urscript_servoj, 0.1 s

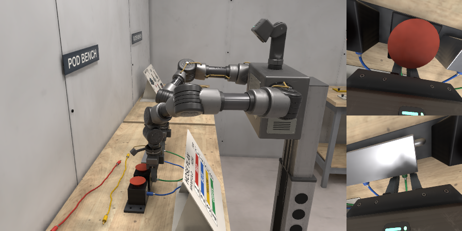R joints 96 2 -121 78 -61 12 -11, 564 -66 53, 1 0 -100, -3 -100 0, 27. L joints 98 20 -125 85 -59 11 -26, 574 218 52, -1 0 -100, -2 -100 0, 13. Torso joints 830. Base. Camera 429 1339 733, 5 -94 -33, -100 -6 0
servoj([1.6793, 0.0355, -2.1128, 1.3543, -1.0644, 0.2099, -0.1999]) # right
rq_move(192) # right
servoj([1.7162, 0.3546, -2.1863, 1.4786, -1.0246, 0.1941, -0.4608]) # left
rq_move(224) # left
set_torso([0.830])
set_base([0.000, 0.000, 0.0000])

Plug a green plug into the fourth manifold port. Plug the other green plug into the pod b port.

servoj([1.7180, 0.3628, -2.1826, 1.4981, -1.0204, 0.1740, -0.4498]) # left
rq_move(254) # left
